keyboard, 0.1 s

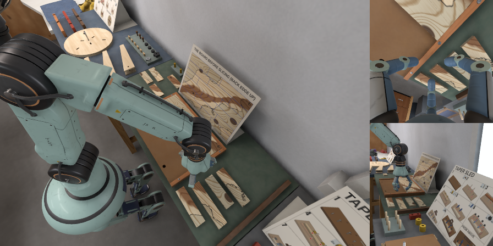R 37 636 200, 3 100 -3, 71 -4 -70, 58, tips 0 -37 138, 32 19 139, -32 19 138. Base. Camera 693, 0 84 54, 100 0 0

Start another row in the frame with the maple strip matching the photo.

> a3 s10 i1 e10 x1
